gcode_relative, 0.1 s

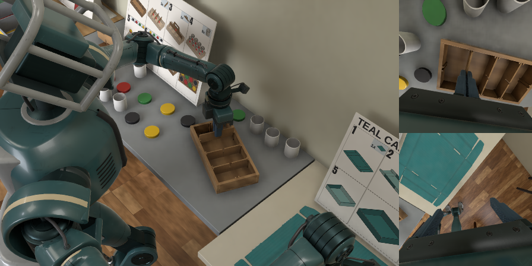R 500 -344 263, 0 0 -100, 0 -100 0, 110. L 408 280 56, -1 0 -100, 25 -97 0, 2. Base. Camera 269 -727 1124, 6 68 -73, 100 -8 1

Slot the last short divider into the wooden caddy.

T2 G91 G1 X-0.3 Y0.4 Z-2.4 A0.0 B0.0 C0.0 S0.3
